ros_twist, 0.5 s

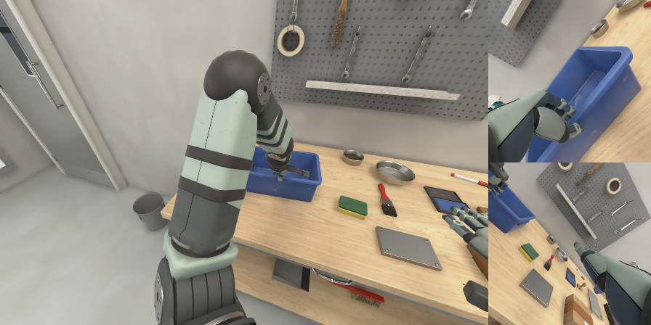R 520 62 243, 27 21 -94, 73 60 34, 25, tips 46 87 63, 23 121 81, 4 128 86, -15 123 80. L 443 497 116, 4 5 -100, -66 -75 -6, 9, tips 13 -28 104, 18 -49 106, 3 -49 105, -11 -49 102. Camera 92 80 584, 35 72 -60, 90 -43 0

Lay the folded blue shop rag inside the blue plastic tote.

right_twist: {linear: {x: 0.000, y: 0.000, z: 0.000}, angular: {x: 0.00, y: 0.00, z: 0.00}}
right_gripper: {position: 0.025}
right_thumb: {thumb_x: 0.000, thumb_y: 0.000, thumb_z: 0.000}
right_index: {index_x: 0.000, index_y: 0.000, index_z: 0.000}
right_middle: {middle_x: 0.000, middle_y: 0.000, middle_z: 0.000}
right_ring: {ring_x: 0.000, ring_y: 0.000, ring_z: 0.000}
left_twist: {linear: {x: 0.000, y: 0.000, z: 0.000}, angular: {x: 0.00, y: 0.00, z: 0.00}}
left_gripper: {position: 0.014}
left_thumb: {thumb_x: 0.000, thumb_y: 0.019, thumb_z: 0.004}
left_index: {index_x: 0.002, index_y: -0.015, index_z: 0.003}
left_middle: {middle_x: 0.000, middle_y: -0.010, middle_z: 0.002}
left_ring: {ring_x: 0.000, ring_y: -0.008, ring_z: 0.000}
